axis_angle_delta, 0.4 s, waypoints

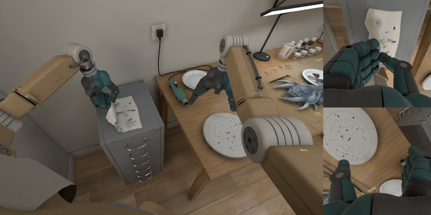R 640 24 163, 0 0 -100, 0 100 0, 156, tips 0 -96 181, 43 93 184, 14 93 184, -14 93 184, -43 93 184. L 470 500 123, 13 -11 -99, 70 -70 17, 0, tips 0 14 181, 43 -5 184, 14 -5 184, -14 -5 184, -43 -5 184. Camera 96 38 678, 60 27 -76, 42 -91 0

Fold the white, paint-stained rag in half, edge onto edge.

right position: -0.1 0.0 0.1
left position: 0.6 -0.9 0.1; rotation: 0.65 0.76 0.00 3.9; thumb: 0.0 -2.5 -1.3; index: 0.0 1.0 -0.5; middle: 0.0 1.0 -0.5; ring: 0.0 1.0 -0.5; little: 0.0 1.0 -0.5
